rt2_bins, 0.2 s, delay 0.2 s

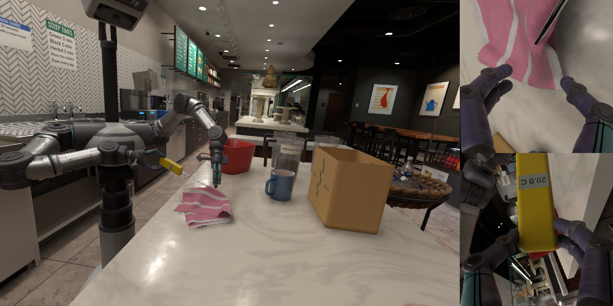R 294 102 961, 38 91 -17, -22 -9 -97, 26, tips 0 -17 96, 8 19 96, -8 20 96. L 480 212 924, 49 -31 -81, -69 44 -58, 39, tips 0 26 96, 8 -25 97, -8 -25 97. Camera 1007 -164 1176, -76 61 -22, 61 79 8

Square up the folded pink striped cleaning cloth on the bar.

0 128 128 128 128 128 128 221 128 128 128 128 128 128 128 128 128 132 125 123 128 128 128 153 128 127 128 128 128 128 128 128 128
